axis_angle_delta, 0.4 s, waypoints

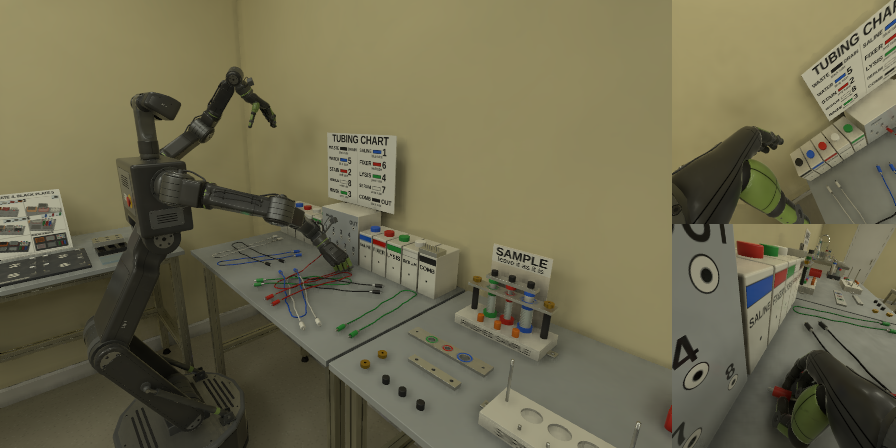R 607 -362 847, 44 -1 -90, -2 -100 0, 2, tips 17 34 106, 18 57 108, 7 44 64, -10 41 57, -22 41 51. L 518 104 1407, 0 0 -100, -100 0 0, 96, tips 15 12 123, 21 -106 124, 4 -106 125, -13 -107 122, -28 -104 102. Base. Camera -270 -1408 1445, 59 75 -28, 78 -62 -1

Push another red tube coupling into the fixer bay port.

right position: -0.5 -0.3 4.0; gripper: 0.0; thumb: 0.1 0.7 -0.3; index: 0.2 -0.9 -0.4; middle: 0.0 0.1 -0.1; ring: 0.0 0.2 -0.1; little: 0.0 0.1 0.0
left position: 0.0 0.0 0.0
base: 0.0 0.0 0.0
